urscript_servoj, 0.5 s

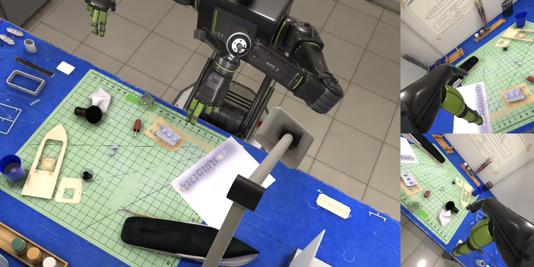R joints 104 73 -49 116 96 -107 31, 359 -331 1054, 1 -5 -100, 98 20 0, 95, tips 15 -7 124, 24 102 126, 6 104 125, -10 40 66, -22 39 59. L joints 111 30 -71 100 80 -98 69, 477 73 1040, 0 -8 -100, -100 2 0, 96, tips 15 10 124, 24 -104 125, 6 -104 125, -10 -40 66, -22 -39 59. Torso joints 240. Camera 1150 333 2110, -48 -18 -86, -48 88 8
servoj([1.8199, 1.2769, -0.8587, 2.0196, 1.6752, -1.8687, 0.5351]) # right
rq_move(2) # right
set_thumb([0.015, -0.007, 0.124]) # right
set_index([0.024, 0.102, 0.126]) # right
set_middle([0.006, 0.104, 0.125]) # right
set_ring([-0.010, 0.040, 0.066]) # right
set_little([-0.022, 0.039, 0.059]) # right
servoj([1.9392, 0.5275, -1.2464, 1.7520, 1.3932, -1.7164, 1.2042]) # left
rq_move(0) # left
set_thumb([0.015, 0.010, 0.124]) # left
set_index([0.024, -0.104, 0.125]) # left
set_middle([0.006, -0.104, 0.125]) # left
set_ring([-0.010, -0.040, 0.066]) # left
set_little([-0.022, -0.039, 0.059]) # left
set_torso([0.240])

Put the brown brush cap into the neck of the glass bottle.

servoj([1.6820, 1.2837, -0.8702, 2.0851, 1.6993, -1.6718, 0.2771]) # right
rq_move(54) # right
set_thumb([0.015, 0.008, 0.127]) # right
set_index([0.024, 0.095, 0.127]) # right
set_middle([0.006, 0.094, 0.126]) # right
set_ring([-0.010, 0.040, 0.064]) # right
set_little([-0.021, 0.039, 0.058]) # right
servoj([1.8405, 0.5748, -1.2121, 1.8578, 1.3775, -1.6064, 1.2995]) # left
rq_move(33) # left
set_thumb([0.015, -0.003, 0.126]) # left
set_index([0.024, -0.099, 0.126]) # left
set_middle([0.006, -0.098, 0.125]) # left
set_ring([-0.010, -0.040, 0.064]) # left
set_little([-0.021, -0.040, 0.058]) # left
